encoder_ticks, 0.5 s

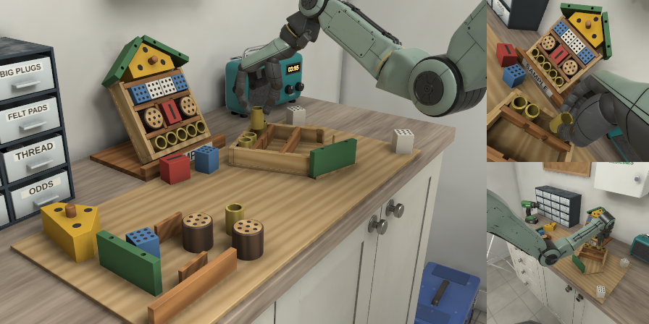R joints 15 28 85 23 -82 -35, 721 -76 112, 1 1 -100, 92 40 2, 21, tips 19 36 148, 31 76 150, 8 77 149, -13 52 67. Torso joints 780. Base. Camera 4 805 469, 60 -69 -40, -76 -65 0
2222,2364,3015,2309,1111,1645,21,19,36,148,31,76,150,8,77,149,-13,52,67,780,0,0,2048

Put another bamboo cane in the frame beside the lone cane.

2222,2358,2999,2311,1132,1636,6,21,57,142,29,65,147,7,68,145,-13,52,67,780,0,0,2048
